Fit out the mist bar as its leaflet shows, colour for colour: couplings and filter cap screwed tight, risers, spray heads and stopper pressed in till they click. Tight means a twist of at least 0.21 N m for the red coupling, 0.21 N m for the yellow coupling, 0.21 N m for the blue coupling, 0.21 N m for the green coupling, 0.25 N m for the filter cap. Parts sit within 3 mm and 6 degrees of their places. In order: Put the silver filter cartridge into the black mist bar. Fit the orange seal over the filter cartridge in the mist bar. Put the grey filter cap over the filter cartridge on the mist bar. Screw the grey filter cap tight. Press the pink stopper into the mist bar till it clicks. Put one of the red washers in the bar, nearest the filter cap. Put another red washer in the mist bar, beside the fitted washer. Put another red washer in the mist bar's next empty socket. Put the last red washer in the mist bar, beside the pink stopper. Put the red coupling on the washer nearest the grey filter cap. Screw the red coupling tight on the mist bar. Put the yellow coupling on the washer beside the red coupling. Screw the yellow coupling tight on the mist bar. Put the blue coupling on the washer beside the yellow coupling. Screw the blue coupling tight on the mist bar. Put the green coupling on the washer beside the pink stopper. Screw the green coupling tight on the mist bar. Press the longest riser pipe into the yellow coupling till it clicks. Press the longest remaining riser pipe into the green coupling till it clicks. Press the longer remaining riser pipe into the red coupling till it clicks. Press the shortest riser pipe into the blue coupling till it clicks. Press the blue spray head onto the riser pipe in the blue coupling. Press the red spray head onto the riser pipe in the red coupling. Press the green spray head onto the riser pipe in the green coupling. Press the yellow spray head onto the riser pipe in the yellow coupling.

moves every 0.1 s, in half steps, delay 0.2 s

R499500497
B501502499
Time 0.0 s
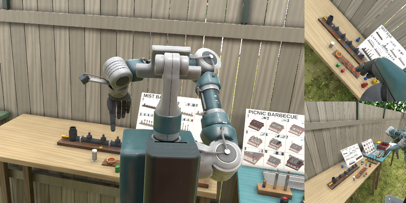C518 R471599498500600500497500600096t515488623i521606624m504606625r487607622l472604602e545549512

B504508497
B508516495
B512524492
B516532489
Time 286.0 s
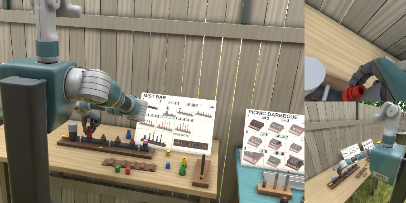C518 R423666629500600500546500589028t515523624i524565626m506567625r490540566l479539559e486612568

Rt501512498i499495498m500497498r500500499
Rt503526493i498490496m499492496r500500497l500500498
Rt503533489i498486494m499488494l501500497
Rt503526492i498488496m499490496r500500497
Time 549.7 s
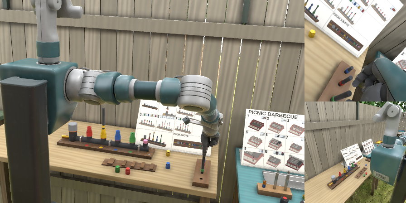C518 R565655560500600500522500597015t515526624i515568625m506544574r490540566l478539560e533563472

R496520500
R496514500
R497508501
R497502501
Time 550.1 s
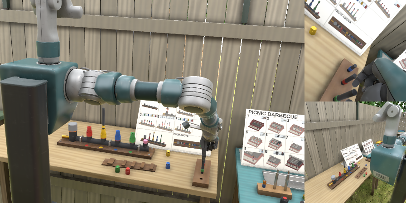C518 R565660560500600500522500597015t515526624i515568625m506544574r490540566l478539560e534565475

hold
hold
Rt500503500i500496500
hold
Ri500496500
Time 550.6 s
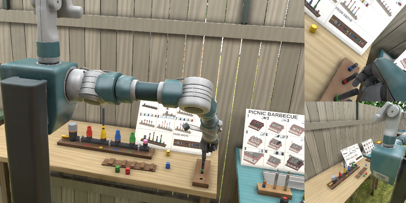C518 R566661560500600500523500597015t515526624i515568625m506544574r490540566l478539560e534565475

Rt500503500i500496500
Ri500496500
Ri500496500
Rt499502500i500496500
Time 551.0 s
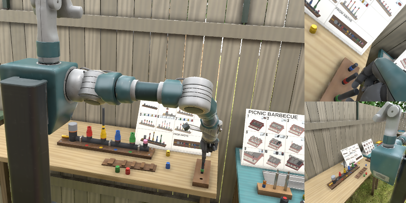C518 R566661560500600500522500597010t515529624i515564625m506544574r490540566l478539560e534565475

Rt500503500i501496500
Ri501496500
Rt500503500i500495500
Rt500503500i500497500
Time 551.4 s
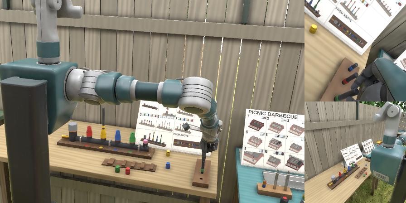C518 R566661560500600500522500597005t515532624i516559625m506544574r490540566l478539560e534565475

Rt501509497i502490496m500500499r500500499l501500499
Rt502520493i504480491m500500497r500500497l501500497
Rt504529487i506472485
Rt503528488m500500497r500500497
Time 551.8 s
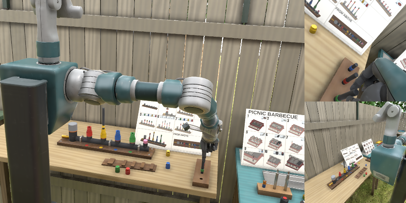C518 R566661560500600500522500597002t515533624i516556626m506544574r490540566l478539559e534565475

Rt504528488i503472485m500500497r500500497l501500497
Rt506528488m500500497
Rm500500497r500500497
Ri505473486m500500497r500500497l500500498
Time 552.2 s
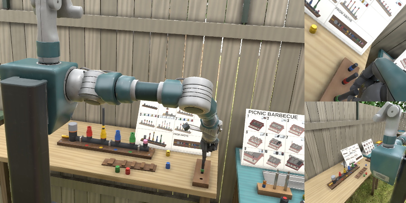C518 R566661560500600500523500597000t513535623i516555625m506544571r490540562l479539556e534565475

R496494500t505521492i504481491m500500497l500500498
R496490500t504513496i502489496m500500497r500501497l500500498
R496482500t504512496m500500497l500501498
R496472500m500500497
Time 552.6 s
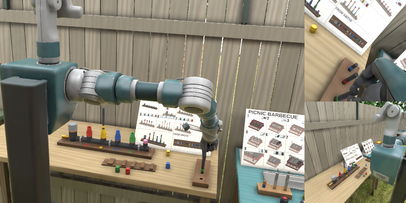C518 R566661560500600500522500597000t514535624i516555625m506544567r490540559l479539553e534565475

R496462500i502487495r499501499
R494454499
R492448503t501512496m500501499r500501499l500501500
R486444506e492494480
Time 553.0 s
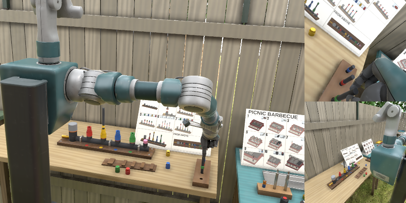C518 R566656560500600500522500597001t516535624i517556625m507544563r490541557l479540551e533563473

R472448515
R456458525r499501499l500501500
R439470536
R426480545
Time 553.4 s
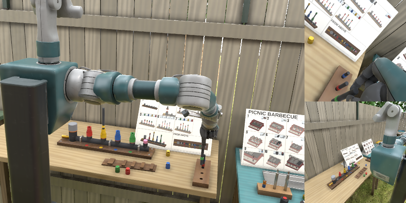C518 R563645562500600500523500597001t516534624i516556625m507545563r490542556l478541551e531561469

R417484550
R414486551
R415484549t501514495i502486494
R415484549501500503500t501512496i502487495
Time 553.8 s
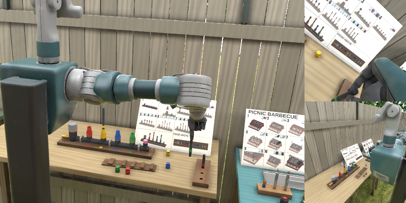C518 R549641571500600500522500597001t516534624i516556625m507545563r489543556l478542551e532561471

R415484549t502515495i503484494
R415486549t502514496i503486495
R415486549t501512496i502487495
R418484548
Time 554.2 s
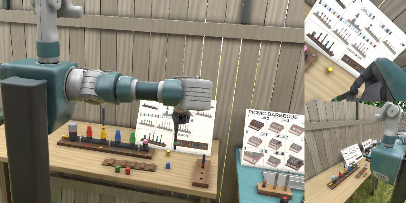C518 R532638581499600500523500597001t515535624i516556625m507545563r489543556l478542551e535565478

R418484548
R418484548
R417484550e504532576
R417484550e502526581
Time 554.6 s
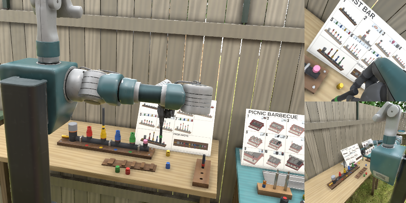C518 R516635591499600500523500597001t515534624i516556625m507545563r489543556l478542551e538573490

R420484547e497526581
R425484543
R433488536
R441492533
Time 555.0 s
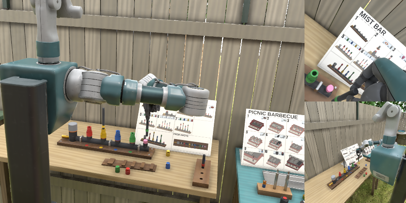C518 R499632602499600500523500597001t515534624i516556625m507545563r489543556l478542551e538579507

R453500532501500498500
R461508529
R470514525
R477514520
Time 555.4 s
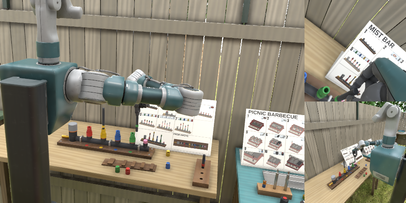C518 R487630609500600500523500597001t515534624i516556625m507545563r489543556l478542551e535584521

R484510514
R488508510
R493504505
hold
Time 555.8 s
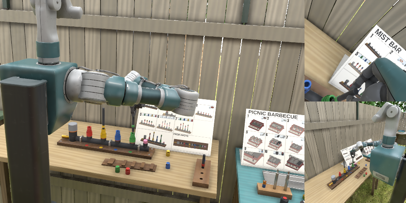C518 R483633614500600500523500597001t515534624i516556625m507545563r489543556l478542551e533587528

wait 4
R497500496
hold
hold
hold
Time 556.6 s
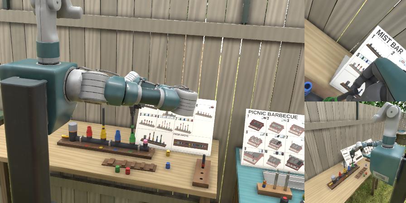C518 R482634615500600500523500597001t515534624i516556625m507545563r489543556l478542551e532587529

R498500499
hold
R499500497503500499500
R499502497
R499502497503500499500
R499502497503500499500
R499502497503500499500
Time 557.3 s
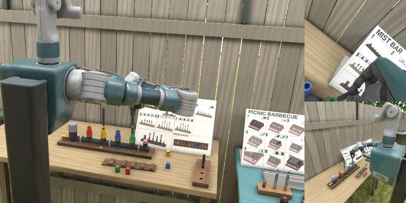C518 R482634615500600501523499597001t515534624i516556625m507545563r489543556l478542551e532588528

R499502497503500499500
hold
hold
R496498498
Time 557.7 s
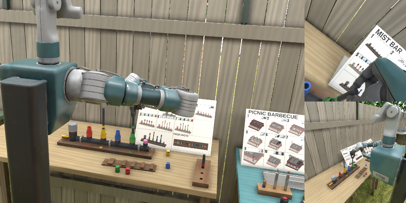C518 R483635615501600503523497597001t515534624i516556625m507545563r489543556l478542551e533588527

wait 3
R496500500
R496502500
R496506498
R496508498
R497510496
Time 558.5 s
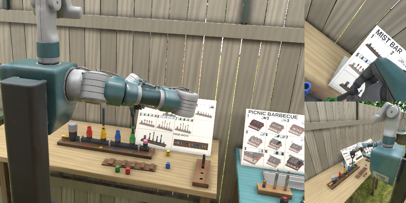C518 R482635615501600503523497597001t515534624i516555625m507545563r489543556l478542551e533588527

R496510498
R496510498
R496510498
R498510499
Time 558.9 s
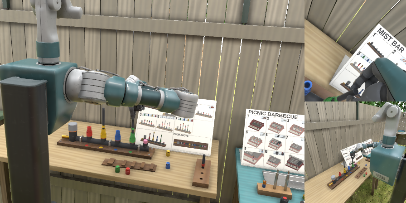C518 R482637615501600503523496597001t515534624i516555625m507545563r489543556l478542551e532589527

R498508499
R498508499
R496508498
R496508498t502514496i502486495
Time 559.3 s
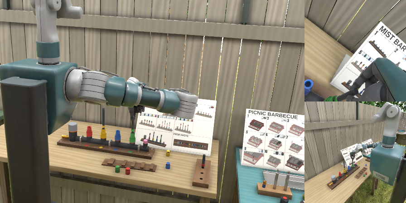C518 R482640615501600503523497597001t515534624i516555625m507545563r489543556l478542551e532590527

R496510498t503517494i503483493
R496510498t503520492i504480491
R496510498t503523491i504478489
Rt504525489i505475487
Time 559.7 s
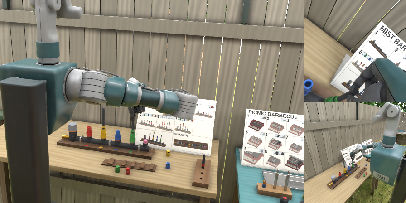C518 R482640615501600504523496597001t515535624i516555625m507545563r489543556l478542551e532590527

R496510498t504528488i505473486
Ri505473486
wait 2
R497508496
R497506496
R497504496
R496500496
R495498497
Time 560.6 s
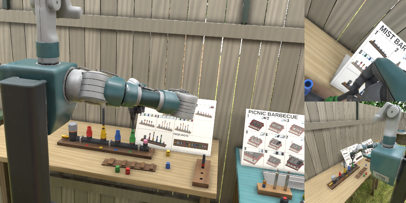C518 R483640615501600504523496597000t515535623i516555625m507545563r489543556l478542551e532590527

R495494497
hold
R496492498
hold
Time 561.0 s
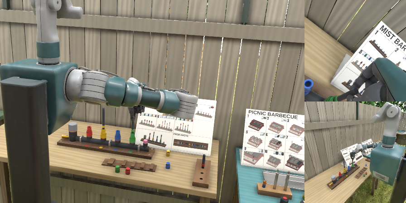C518 R482640615501600503523497597000t515535623i516555625m507545563r489543556l478542551e532590527

hold
Rt503521491i504479490
Rt501507498i501492498
Rt500499500i500501500
Rt500499500i500501500
Rt500498499i500501499
Ri500502500
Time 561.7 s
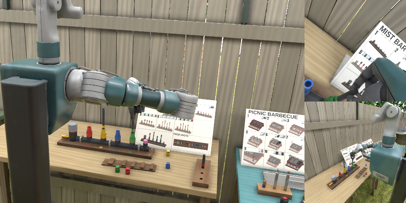C518 R482640615501600503523496597002t515534624i516557626m507545563r489543556l478542551e532590527

Rt500495500i499506500m500500502r500499501l500499501
Rt501492501i499511500r501497503l500500503
Ri499509500m500499507r500498506l500499503
Rt500496501m500497506r500499504l501497504
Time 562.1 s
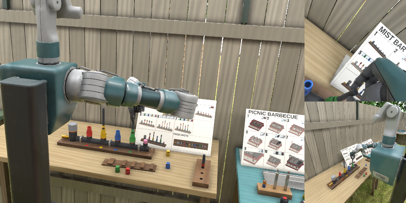C518 R482639615501600504523496597006t514532623i516560625m507545563r489542556l478542551e532590527

Ri500501500m500499507r500500503l501498505
Rm500501504r500500502l500500503
R496498498m500501504r500500502l500501503
R496492498r500500502l501500502
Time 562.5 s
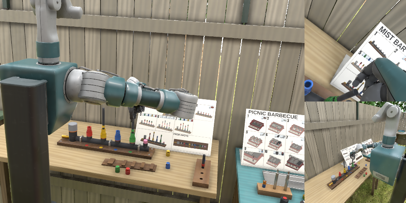C518 R482639615501600503523496597016t515525624i515569625m507543570r490540561l478539556e532590527

R496482498r500500502l501500501
R499466497r500500502l501500501
R502456496r500500502l500500501
R512458490
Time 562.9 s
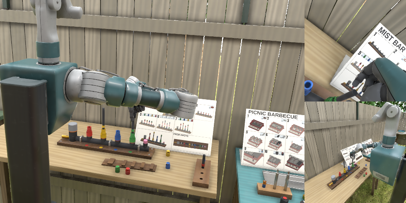C518 R482638615501600504523496597016t515525625i515568625m507544574r490540564l479539559e532589527

R529468483
R550488472
R570506464e520472425
R577516458499500502500e517470417
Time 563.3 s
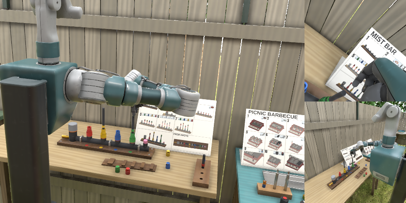C518 R485630613501600503523496597016t515525625i515568625m507544574r490540566l479539560e534586524

R579516459e512470419
R576518460
R576518460498500499500
R574516459
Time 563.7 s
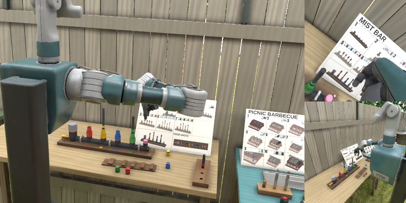C518 R501632606500600503523497597016t515525625i515568625m507544574r490540566l479539560e537580508

R574516459
R577516458
R578516456
R578516456498500499500
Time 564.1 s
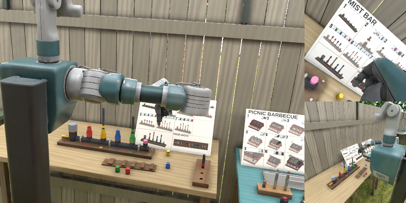C518 R517636598500600502522498597016t515525625i515568625m507544574r490540566l479539560e538575495

R577516458
R576518460
R579518459500500500500
R577518458
